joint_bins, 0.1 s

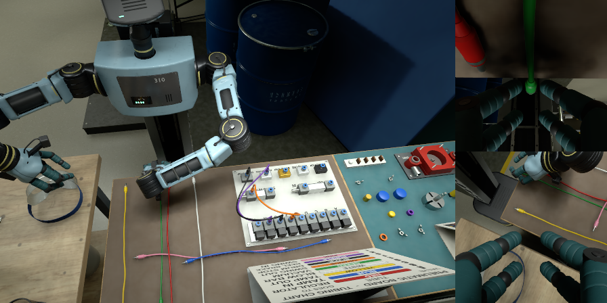R joints 94 61 -65 96 121 -110 23, 422 -242 1138, -18 39 -91, 91 42 0, 18, tips 19 -17 131, 19 17 131, -19 17 131, -19 -17 131. L joints 84 10 -106 86 -51 86 -21, 277 -23 888, -71 0 -71, -1 -100 0, 17, tips 19 17 131, 19 -17 131, -19 -17 131, -19 17 131. Torso joints 685. Base. Camera 853 131 1786, -56 11 -82, 16 99 3

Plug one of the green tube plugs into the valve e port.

128 128 128 128 128 128 128 42 128 128 128 128 128 128 128 128 128 128 128 128 128 128 128 128 128 128 128 40 128 128 128 128 128 128 128 128 128 128 128 128 128 128 128 128
